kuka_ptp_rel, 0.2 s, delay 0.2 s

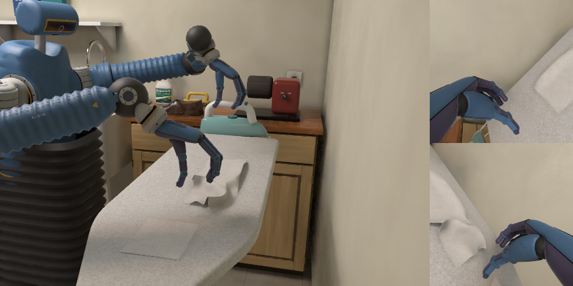R joints 88 73 -66 104 75 -57 17, 784 -496 962, 21 2 -98, 95 25 20, 54, tips 15 7 144, 23 76 142, 6 77 142, -10 77 138. L joints 109 25 -79 100 66 -93 70, 761 -30 1048, -2 0 -100, -100 3 2, 50, tips 15 -9 144, 23 -74 142, 6 -74 142, -11 -74 137. Torso joints 227. Camera 1007 -1290 1294, -21 94 -29, 98 22 2

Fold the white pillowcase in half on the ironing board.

R: PTP_REL {A1 -0.24, A2 -0.82, A3 0.57, A4 -1.54, A5 5.35, A6 -1.17, A7 -8.60}
R: GRIP(55.5)
L: GRIP(49.8)
